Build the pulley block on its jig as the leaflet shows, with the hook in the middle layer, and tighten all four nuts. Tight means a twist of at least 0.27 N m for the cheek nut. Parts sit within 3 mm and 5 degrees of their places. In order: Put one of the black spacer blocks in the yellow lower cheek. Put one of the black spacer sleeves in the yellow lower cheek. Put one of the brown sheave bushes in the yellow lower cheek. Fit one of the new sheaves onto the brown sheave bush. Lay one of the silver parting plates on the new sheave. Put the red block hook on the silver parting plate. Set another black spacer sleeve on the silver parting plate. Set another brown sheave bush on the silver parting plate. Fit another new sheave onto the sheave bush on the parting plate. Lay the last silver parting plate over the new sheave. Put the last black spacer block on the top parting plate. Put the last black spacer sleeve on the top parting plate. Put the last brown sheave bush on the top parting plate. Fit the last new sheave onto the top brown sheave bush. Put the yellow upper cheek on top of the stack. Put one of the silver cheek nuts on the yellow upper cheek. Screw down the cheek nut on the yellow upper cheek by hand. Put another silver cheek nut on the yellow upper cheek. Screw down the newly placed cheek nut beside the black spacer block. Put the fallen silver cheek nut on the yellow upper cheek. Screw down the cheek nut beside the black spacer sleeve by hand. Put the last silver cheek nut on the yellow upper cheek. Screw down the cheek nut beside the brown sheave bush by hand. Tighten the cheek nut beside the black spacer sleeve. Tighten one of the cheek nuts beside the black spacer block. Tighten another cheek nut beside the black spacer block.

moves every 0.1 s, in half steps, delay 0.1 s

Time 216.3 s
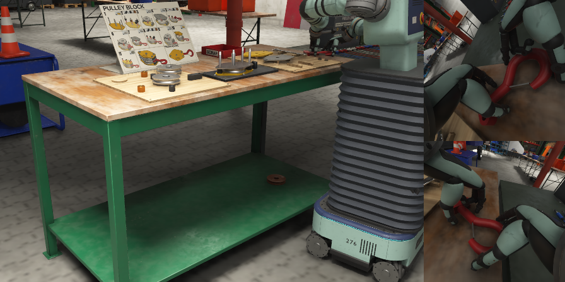C521 R652602826452586483467501594060t513490603i512589604m505537562e756565808 L635602825500600498499498400027t513488604i513433605m505464563e604539737

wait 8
Rt500503501i500496501 L500498500t500499500i500501500
R498496500t500510501i500491501 Lt500493500i500506500
L499498498t500488500i500512500
Ri500493501 Lt500488500i500512500
Rt500503501i500498501 Lt500497500i500504500
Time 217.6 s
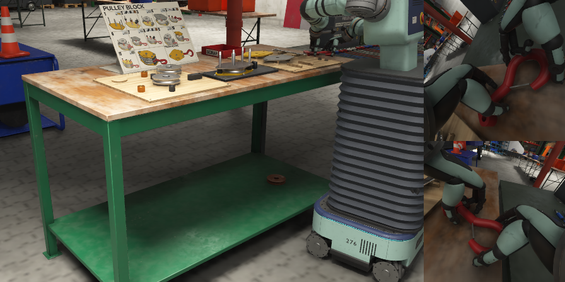C521 R652602826452586483467501594050t513496604i512581605m505537562e756565808 L635602826500600498499498400020t513483604i513438605m505464563e604540737

Rt500509502i500490502m500500499 L500500498t501493498i501507498m500500499
Rt500517501i501482501m500500497 Lt501486496i502514496m500500497
Rt501523501i501478500 Lt501481494i502518494
Rm500500497 Li502514495m500500497
R501498496m500500497 Li502514495m500500497
